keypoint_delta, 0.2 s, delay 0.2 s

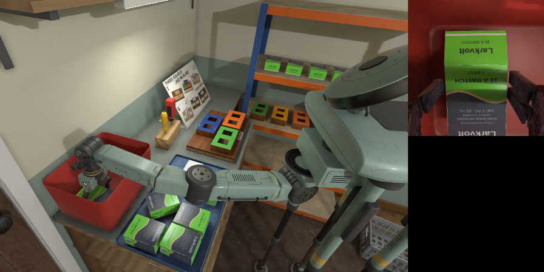R -374 733 561, -17 98 5, 31 0 95, 94. Base. Camera 788, 4 60 80, 100 -6 0

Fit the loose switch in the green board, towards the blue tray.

R535409521504500499504500498 B500500500
